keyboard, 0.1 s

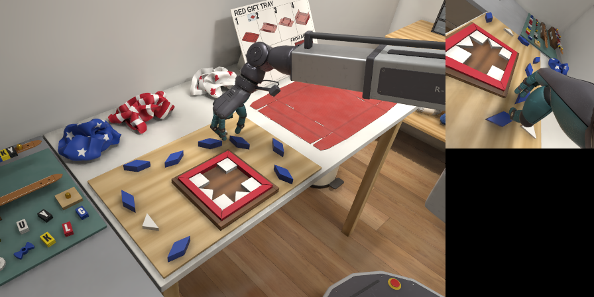R 47 623 822, 8 100 3, -88 8 -47, 33, tips 15 23 122, 24 71 123, 6 72 123, -9 32 78, -18 32 70. Base. Camera 1492, 3 64 77, 100 -4 0

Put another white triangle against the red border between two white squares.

> a6 f8 w22 e2 j2 x1
